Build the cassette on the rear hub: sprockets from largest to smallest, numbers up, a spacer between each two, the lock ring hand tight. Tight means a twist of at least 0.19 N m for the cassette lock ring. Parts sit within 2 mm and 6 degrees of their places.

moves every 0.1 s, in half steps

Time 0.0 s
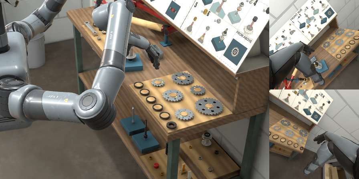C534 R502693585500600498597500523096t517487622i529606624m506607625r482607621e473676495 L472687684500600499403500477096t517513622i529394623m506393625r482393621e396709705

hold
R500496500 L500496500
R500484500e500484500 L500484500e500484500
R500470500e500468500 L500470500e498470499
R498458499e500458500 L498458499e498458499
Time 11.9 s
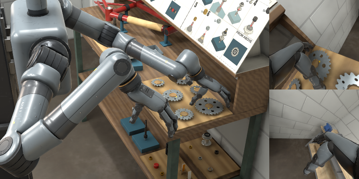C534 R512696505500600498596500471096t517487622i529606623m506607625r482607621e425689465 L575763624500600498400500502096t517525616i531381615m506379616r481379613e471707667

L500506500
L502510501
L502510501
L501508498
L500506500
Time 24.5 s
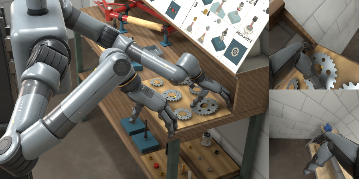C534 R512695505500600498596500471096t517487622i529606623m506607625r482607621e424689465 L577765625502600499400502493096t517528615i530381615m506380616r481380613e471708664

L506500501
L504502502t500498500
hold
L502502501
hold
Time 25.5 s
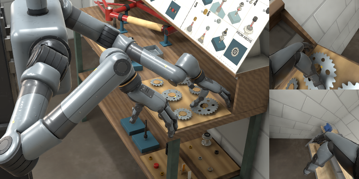C534 R512695505500600498596500471096t517487622i529606623m506607625r482607621e424689465 L576765624502600499400502493096t516529613i530381615m506380616r481380613e471708665

L492498498t501500501
L492498498t501498502
L495496497t501497502
L495498497
hold
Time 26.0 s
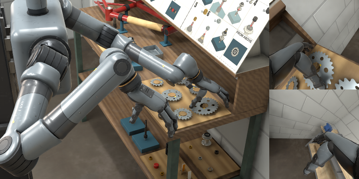C534 R512696505500600498596500471096t517487622i529606623m506607625r482607621e424689465 L574765624502600499400502493096t517524617i530381615m506380616r481380613e470708666

hold
hold
L499496502t499504498
L496492503t499505498
L496488505t499504498
L496484505499500502500t500500499
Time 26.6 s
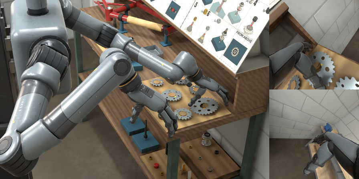C534 R512696505500600498596500471096t517487622i529606623m506607625r482607621e424689465 L574763625502600499400502493096t517527615i530381615m506380616r481380613e470708668

L495482506t500500499
L492482507t500499500
L492484507501500503500
L494484504
L496488503
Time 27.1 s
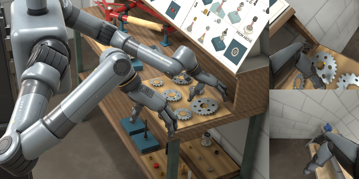C534 R512695505500600498596500471096t517487622i529606623m506607625r482607621e424689465 L572758626501600499400500493096t517523617i530381615m506380616r481380613e469707670

L497492501
L499496502499500502500
hold
hold
hold
Lt505500500i500498499m500499500
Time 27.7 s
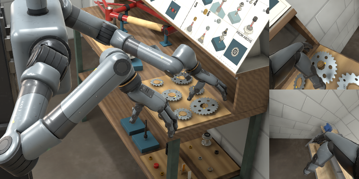C534 R512695505500600498596500471096t517487622i529606623m506607625r482607621e424689465 L572758626500600498400500493096t517523617i530381615m506380616r481380613e469707671

Lt532481504i501492495m500494499r500498499
Lt558446496i502486491m500483496r499493497
Lt556414476i502482486m500476491r498483491
Lt518401457m500478489r498481488
Lt484423461i501492492
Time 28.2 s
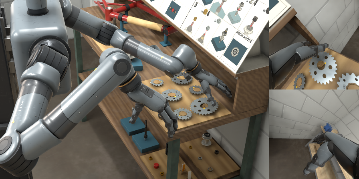C534 R512695505500600498596500471096t517487622i529606623m506607625r482607621e424689465 L572758626500600498400500493064t586439596i533362602m506355608r479364605e469707671

Lt472458478i501495494r499493494
Lt488489496i500500501m500501500
Lt493504505i497522519m500522514r501508506
Lt492519511i494555530m500567517r505549521
Lt483532511i492576523m500596485r508590500
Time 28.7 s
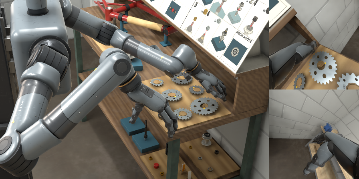C534 R512696505500600498596500471096t517487622i529606623m506607625r482607621e424689465 L572758626500600498400500493000t557410583i529396624m506399624r482390617e469707671

Lt473542504i493570506m500577459r507586462
Lt472538496r503549453
Lt479525496i498519496m500508481
Lt488512494m500502493r500502492
Lt492503496m500500495r500501494
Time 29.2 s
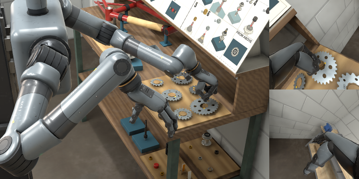C534 R512695505500600498596500471096t517487622i529606623m506607625r482607621e424689465 L572758626500600498400500493000t534453586i523460621m506457578r487460571e469707671

Lt492502496i500497501m500500496r500500495
L500502500
L501506498m500500499
L501508498i500495502
L502510501i500494503
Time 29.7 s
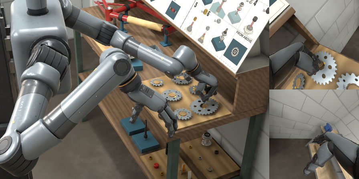C534 R512695505500600498596500471096t517487622i529606623m506607625r482607621e424689465 L572759626500600498400500493000t534453586i523465618m506456575r487460567e469707670

L502510501i501492504
L503510499
L503510499i501492504
L503510499t492502496
L500508500
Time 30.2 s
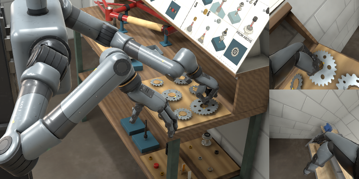C534 R512695505500600498596500471096t517487622i529606623m506607625r482607621e424689465 L573762626500600498400500493000t534454586i523461620m506456575r487460567e469708669

L500506500i501492503
L502506501
L502504501
L502502501i501492504
L504506502t496499498i501492504
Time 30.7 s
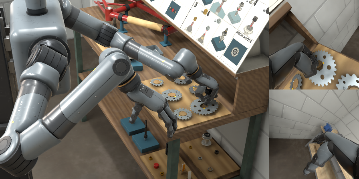C534 R512695504500600498596499471096t517487622i529606623m506607625r482607621e424689465 L573762626500600498400500493000t527457583i523459621m506456575r487460567e470708668

L508506502t499500498
L508508502t499499498i501492503
L507508503i501491503
L507508503i501489504
L508508502t499498499i501488504
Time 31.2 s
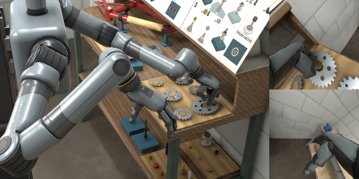C534 R512695504500600498596500471096t517487622i529606623m506607625r482607621e424689465 L575762626500600498400500493000t525457582i523457622m506456575r487460567e470707667

L508508502
L508510502t499499499
L508510502t499499499i501489503
L508510502i501488504
L510510502i501488504
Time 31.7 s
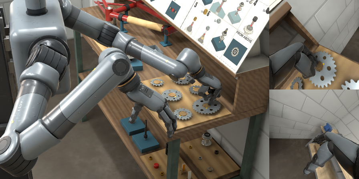C534 R512695504500600498596499471096t517487622i529606623m506607625r482607621e424689465 L576762626500600498400500493000t524456581i523457622m506456575r487460567e472707666

L512510503
L512508503i501485505
L512508503i501484505
L513508502
L511508501i502482505
